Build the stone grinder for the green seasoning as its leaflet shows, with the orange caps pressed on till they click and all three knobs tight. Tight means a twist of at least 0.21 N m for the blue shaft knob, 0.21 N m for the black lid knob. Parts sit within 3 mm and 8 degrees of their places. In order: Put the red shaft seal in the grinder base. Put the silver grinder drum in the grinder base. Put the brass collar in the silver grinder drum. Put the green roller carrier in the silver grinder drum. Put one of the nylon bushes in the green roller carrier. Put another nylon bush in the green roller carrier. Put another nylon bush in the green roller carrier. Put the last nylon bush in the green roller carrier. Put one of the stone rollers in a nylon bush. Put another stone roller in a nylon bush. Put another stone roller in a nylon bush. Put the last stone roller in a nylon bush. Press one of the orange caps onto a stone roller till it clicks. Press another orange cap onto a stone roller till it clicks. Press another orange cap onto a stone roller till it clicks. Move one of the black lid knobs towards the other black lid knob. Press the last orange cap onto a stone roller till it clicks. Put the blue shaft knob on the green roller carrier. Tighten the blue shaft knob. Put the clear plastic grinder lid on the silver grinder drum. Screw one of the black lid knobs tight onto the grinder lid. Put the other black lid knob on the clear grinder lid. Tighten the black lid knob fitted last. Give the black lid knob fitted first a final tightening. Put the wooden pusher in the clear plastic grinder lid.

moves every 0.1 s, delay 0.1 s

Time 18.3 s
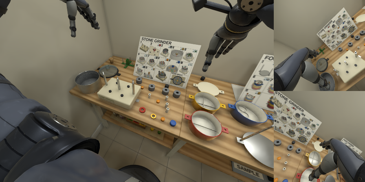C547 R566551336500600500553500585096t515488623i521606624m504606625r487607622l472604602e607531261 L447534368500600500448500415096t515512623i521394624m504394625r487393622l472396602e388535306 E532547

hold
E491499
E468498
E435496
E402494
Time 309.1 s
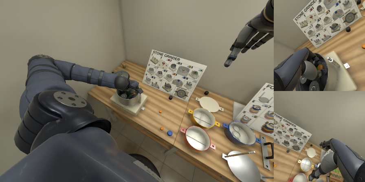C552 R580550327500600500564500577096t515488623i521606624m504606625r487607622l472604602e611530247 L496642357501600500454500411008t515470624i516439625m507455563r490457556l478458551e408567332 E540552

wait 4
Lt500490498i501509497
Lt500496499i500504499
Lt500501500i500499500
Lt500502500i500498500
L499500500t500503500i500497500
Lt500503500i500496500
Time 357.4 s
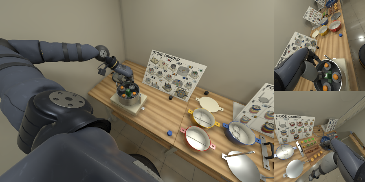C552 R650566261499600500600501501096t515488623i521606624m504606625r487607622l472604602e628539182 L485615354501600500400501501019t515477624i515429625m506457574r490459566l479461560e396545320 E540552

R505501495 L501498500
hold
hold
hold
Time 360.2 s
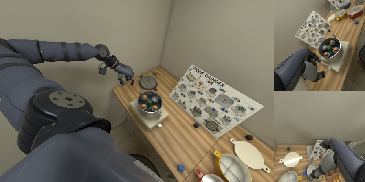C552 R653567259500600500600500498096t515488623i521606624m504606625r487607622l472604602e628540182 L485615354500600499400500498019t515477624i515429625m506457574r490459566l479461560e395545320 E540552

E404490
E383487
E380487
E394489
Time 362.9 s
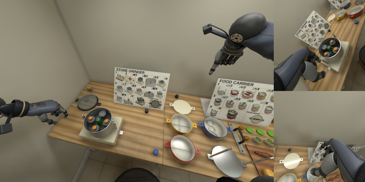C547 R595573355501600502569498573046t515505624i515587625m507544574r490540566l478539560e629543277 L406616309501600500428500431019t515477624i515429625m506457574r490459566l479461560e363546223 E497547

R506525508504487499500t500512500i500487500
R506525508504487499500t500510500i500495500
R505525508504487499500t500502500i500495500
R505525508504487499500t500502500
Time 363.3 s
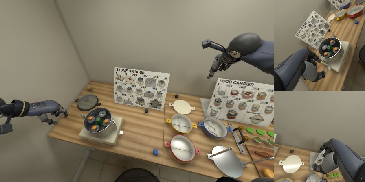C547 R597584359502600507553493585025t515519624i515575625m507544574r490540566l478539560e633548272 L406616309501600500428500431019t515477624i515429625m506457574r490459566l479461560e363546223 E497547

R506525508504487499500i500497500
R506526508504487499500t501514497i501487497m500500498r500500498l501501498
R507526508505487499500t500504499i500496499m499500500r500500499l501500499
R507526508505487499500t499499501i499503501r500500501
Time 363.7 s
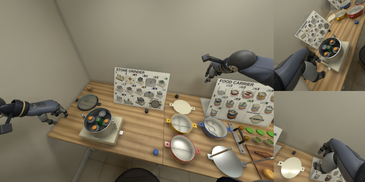C547 R599595363502599513535487593014t516526623i516566624m507544573r490540565l479539559e635552266 L406616309501600500428500431019t515477624i515429625m506457574r490459566l479461560e363546223 E497547

R506525508504487498500r500500501l500500501
R506526508504487498500t500497501m500500501
R506526509504487499500
R506525509504487499500
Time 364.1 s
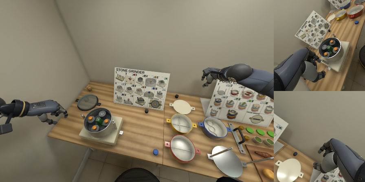C547 R602607366501598519515481597021t515522625i515572626m506544574r490540566l479539560e636555263 L406616309501600500428500431019t515477624i515429625m506457574r490459566l479461560e363546223 E497547

R506525509504487499500
R506526508504487499500
R505527508504487499500
R505529508503488500500
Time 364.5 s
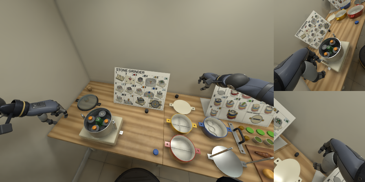C547 R605618371499597525496475597021t515522625i515572626m506544574r490540566l479539560e636557263 L406616309501600500428500431019t515477624i515429625m506457574r490459566l479461560e363546223 E497547

R505530509503490500500e496502513
R503532509502490501500e494502516
R502526508502492501500e494501516
R502517505502495500500e495499512
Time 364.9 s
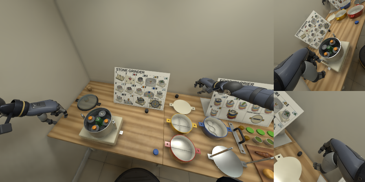C547 R606632375493596528479472594021t515522625i515572626m506544574r490540566l479539560e633558270 L406616309501600500428500431019t515477624i515429625m506457574r490459566l479461560e363546223 E497547

R502508503e497497508
R499510502501499500500
R497511503501498501500
R502508502500497500500
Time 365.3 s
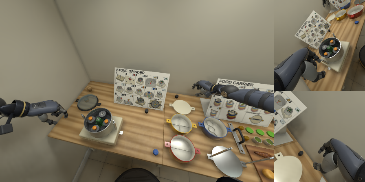C547 R606637376492595529477470592021t515522625i515572626m506544574r490540566l479539560e632559273 L406617309501600500427500431019t515477624i515429625m506457574r490459566l479461560e363546223 E497547

R506504502500497500500e485464528 Le501503499
R504505501500496501500e484466529
R505507502500495501500 Le500497501
R505522503500494500500e487504520
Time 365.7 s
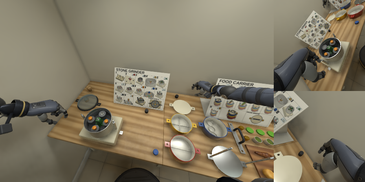C547 R607639377491595530473469591021t515522625i515572626m506544574r490540566l479539560e628551281 L406616309501600500428500431019t515477624i515429625m506457574r490459566l479461560e363547223 E497547

R504531506502492500500e486520520 Le500502500
R504532506502492501500e486525518
R503525507502493501500e488524513
R502519504501495500500e491520509 Le500498501
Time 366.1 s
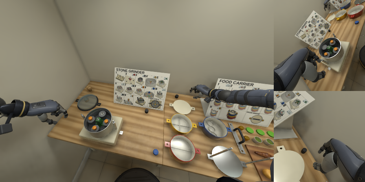C547 R608651380487594531464466587021t515522625i515572626m506544574r490540566l479539560e622557289 L406616309501600500428500431019t515477624i515429625m506457574r490459566l479461560e363547223 E497547

R501511502501497500500e494513505
Re498506502
R500502500
hold
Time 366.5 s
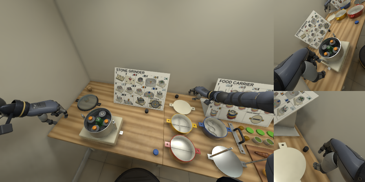C547 R609655381485594531460465585021t515522625i515572626m506544574r490540566l479539560e619563292 L406616309501600500428500431019t515477624i515429625m506457574r490459566l479461560e363546223 E497547

hold
R498501501499501500500t500497500i500503500
R495502503499503500500e501503498
R491503506499506499500e503507496
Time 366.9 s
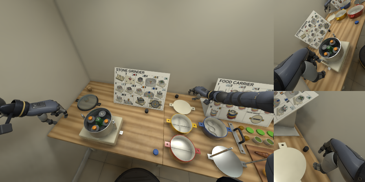C547 R607656381486594531462466586024t515520625i515574626m506544574r490540566l479539560e619564292 L406616309501600500428500431019t515477624i515429625m506457574r490459566l479461560e363546223 E497547

R489504509499508499500e502509496
R485505511498509499500e501513496
R484506512498510499500e500518495
R485506510498510500500
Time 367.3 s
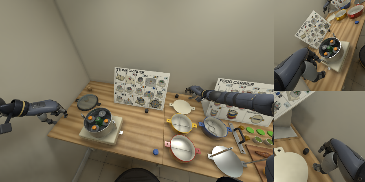C547 R602657385491595530471469591026t515519625i515575626m506544574r490540566l479539560e620567291 L406616309501600500428500431019t515477624i515429625m506457574r490459566l479461560e363546223 E497547

R486505508498508500500
R488505508499507500500
R487505510499509499500
R486506512498511499500
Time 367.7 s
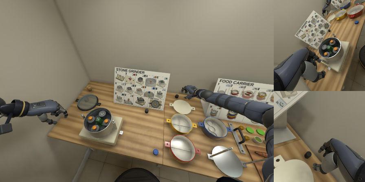C547 R596660389494596528483472594026t515519625i515575626m506544574r490540566l479539560e619578288 L406616309501600500428500431019t515477624i515429625m506457574r490459566l479461560e363546223 E497547

R485506514498512499500
R486506514499511499500
R489509510500507500500
R494512507500503500500
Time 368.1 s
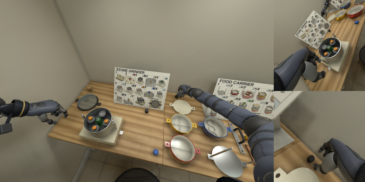C547 R590663394500597525498475597026t515519625i515575626m506544574r490540566l479539560e612591287 L406616309501600500428500431019t515477624i515429625m506457574r490459566l479461560e363546223 E497547

R497511504
R499507502
R500504501
hold
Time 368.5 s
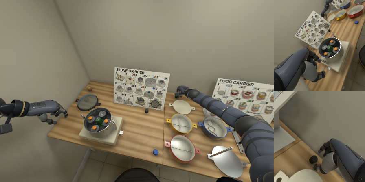C547 R589668395500597525499475597026t515519625i515575626m506544574r490540566l479539560e608595289 L406616309501600500428500431019t515477624i515429625m506457574r490459566l479461560e363546223 E497547

hold
hold
R500500500
R500503500
R499505501
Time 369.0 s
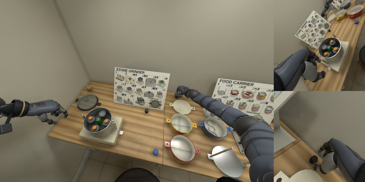C547 R589668396500597525499475597026t515519625i515575626m506544574r490540566l479539560e607595289 L406616309501600500428500431019t515477624i515429625m506457574r490459566l479461560e363546223 E497547

R499506502
R500505502
R501505501
R500505501
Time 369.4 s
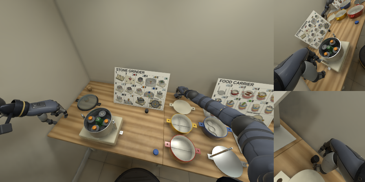C547 R589670396500597525499475597026t515519625i515575626m506544574r490540566l479539560e606596290 L406616309501600500428500431019t515477624i515429625m506457574r490459566l479461560e363546223 E497547

R500506501
R500506502
R501505502
R500505501
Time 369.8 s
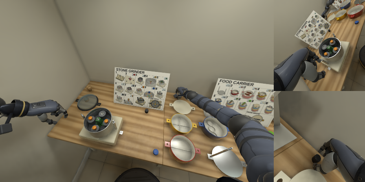C547 R589673397500597525499475597026t515519625i515575626m506544574r490540566l479539560e603597292 L406616309501600500428500431019t515477624i515429625m506457574r490459566l479461560e363546223 E497547

R500506501
R500506501
R501503501
R500501500
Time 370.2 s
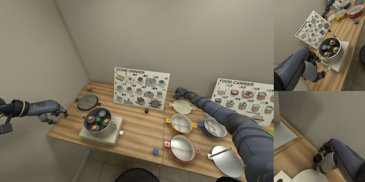C547 R589675398500597525499475597026t515519625i515575626m506544574r490540566l479539560e602597293 L406616309501600500428500431019t515477624i515429625m506457574r490459566l479461560e363546223 E497547

hold
Rt500499500
Rt500504500i500496500
Rt500506500i500494500
Ri500494500
Rt500505500i500494500
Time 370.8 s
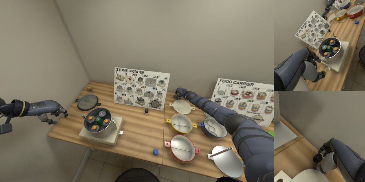C547 R589675397500597525499475597021t515522625i515572626m506544574r490540566l479539560e601597293 L406616309501600500428500431019t515477624i515429625m506457574r490459566l479461560e363546223 E497547

Rt500505500i500493500
Rt500505500i500493500
Rt500502499i500496499
Rt500506498i501493497m500500499r500500499l500500499
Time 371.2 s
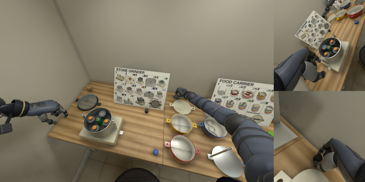C547 R589675398500597525499475597014t515526625i515566626m506544574r490540566l479539560e601597293 L406616309501600500428500431019t515477624i515429625m506457574r490459566l479461560e363546223 E497547

Rt501511497i502489496m500500497r500500497l500500497
Rt501513497i501489497l501500497
Rm500500497r500500497
Rm500500497r500500497l501501497
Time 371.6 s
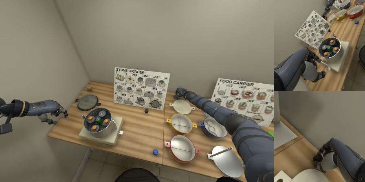C547 R589675397500597525499475597013t515527624i516564625m506544572r490540564l479539557e601597293 L406616309501600500428500431019t515477624i515429625m506457574r490459566l479461560e363546223 E497547

Rm500500497
Rm500500497r500500497l500500498
Rm500500497r500500497l500500498
hold
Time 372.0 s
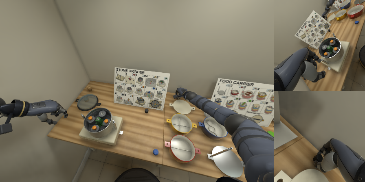C547 R589675397500597525499475597013t515527624i515565625m506544568r490540560l479540554e601597293 L406616309501600500428500431019t515477624i515429625m506457574r490459566l479461560e363546223 E497547

Rm500500497r500501498l500501498
hold
Rm500500497r500501499
hold
R500497500m500501498r499501499l500501499
R500492499
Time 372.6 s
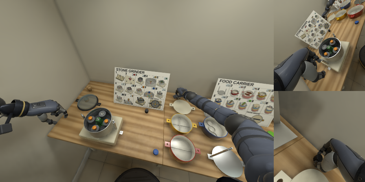C547 R589675397500597525499475597013t515527624i515565625m506544563r491541557l479541552e601597293 L406616309501600500428500431019t515477624i515429625m506457574r490459566l479461560e363546223 E497547

R500484497
R500478495r500502499
R499474495
R498470494
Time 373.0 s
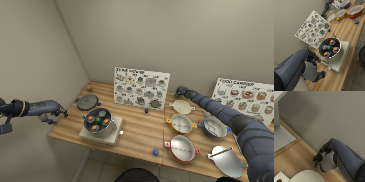C547 R589669396501597525499475597013t515527624i515565625m506545562r490542556l478542551e606595290 L406616309501600500428500431019t515477624i515429625m506457574r490459566l479461560e363546223 E497547

R497472490t500508498i501493498
R495477485t500507498i501494498m500500501
R493483479t500508498i501493498r500500501
R491487474t500510498i501491498
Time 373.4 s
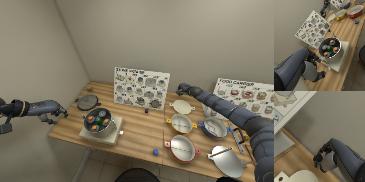C547 R588658392501597526499474597013t515527624i515565625m506545563r490543556l478542551e614591285 L406616309501600500428500431019t515477624i515429625m506457574r490459566l479461560e363546223 E497547

R490489471t501511498i502490498
R490489471t501512497i502489497r500500499
R490488471
R490489471t501511497
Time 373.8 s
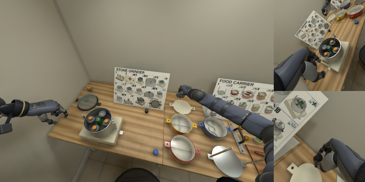C547 R584652380501597526499474597013t515527624i515565625m506545563r490543557l478542551e621589277 L406616309501600500428500431019t515477624i515429625m506457574r490459566l479461560e363546223 E497547

R490490472m500500499
R488491473e508498483
R485494477e501514481
R482498483500499500500e490535478
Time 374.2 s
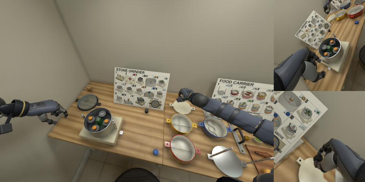C547 R578647366500597526499474597013t515527624i516565625m506545562r490543556l478542551e626590267 L406616309501600500428500431019t515477624i515429625m506457574r490459566l479461560e363546223 E497547

R480500487500498500500e476555473
R483499490500498500500e458568468
R490501491e450565470
R497502493e458544479
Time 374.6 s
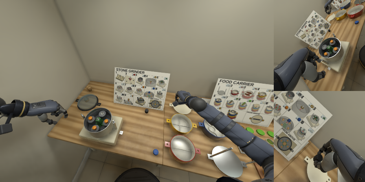C547 R571647361499597526497474597013t515527624i516565625m506545562r490543556l478542551e616608258 L406616309501600500428500431019t515477624i515429625m506457574r490459566l479461560e363546223 E497547

Re477520491
R500500500500500500500
hold
hold
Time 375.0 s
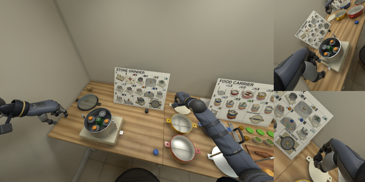C547 R570647360499597526497474597013t515527624i516565625m506545562r490543556l478542551e605620252 L406616309501600500428500431019t515477624i515429625m506457574r490459566l479461560e363546223 E497547

hold
R500499500
R500501500
R501503500e497503499
R501504500e495504498
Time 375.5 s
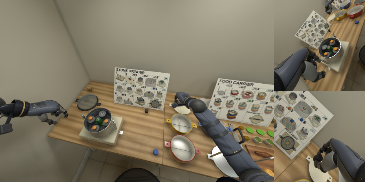C547 R570647360499597526497474597013t515527624i516565625m506545562r490543556l478542551e605620252 L406616309501600500428500431019t515477624i515429625m506457574r490459566l479461560e363546223 E497547

R500503500e496503499
R500503500e495503498
R500504499e493505497
R501504499e494505497
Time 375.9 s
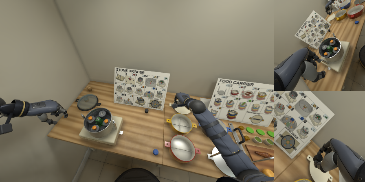C547 R571649359499597525497475597013t515527624i516565625m506545562r490543556l478542551e603621251 L406616309501600500428500431019t515477624i515429625m506457574r490459566l479461560e363546223 E497547

R501504499e495504498
R501504500e494504498
R501505500499500500500e493505498
R500505500e492505498
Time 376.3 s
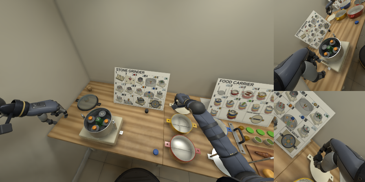C547 R571651359499597525497475597013t515527624i516565625m506545562r490543556l478542551e600624250 L406616309501600500428500431019t515477624i515429625m506457574r490459566l479461560e363546223 E497547

R500504500t502512497e492505498
R500503500e494504498
R500502499e496503498
R500503499e495503498
